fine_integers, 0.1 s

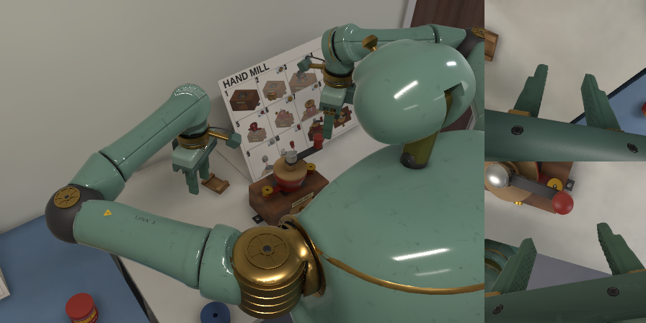R 438 -135 1040, 1 0 -100, 66 -75 0, 68. L 445 206 1002, 0 0 -100, -63 77 0, 39. Base. Camera -238 424 1731, 66 -31 -69, -45 -89 -2
43845,-13485,103958,29394,11067,135,6843,44469,20603,100224,10558,-29556,-32,3865,0,0,0

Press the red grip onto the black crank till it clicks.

40365,-16000,106812,29395,11067,127,7743,44449,20584,100259,10564,-29565,-38,3865,3,7,1
